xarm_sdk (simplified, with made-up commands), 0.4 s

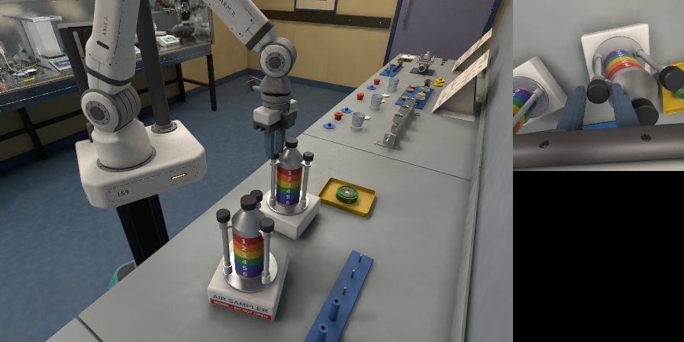R 366 317 244, -1 0 -100, -33 94 0, 30. Base. Camera 895 -47 613, -72 42 -56, 51 86 0
arm.set_servo_cartesian([365.9, 317.0, 243.6, -180.0, -0.3, -160.6])
arm.set_gripper_position(229)
base.move(0.0, 0.0, 0.0)

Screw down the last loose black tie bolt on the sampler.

arm.set_servo_cartesian([365.4, 316.2, 239.4, -180.0, -0.4, -148.1])
base.move(0.2, 0.0, 0.0)
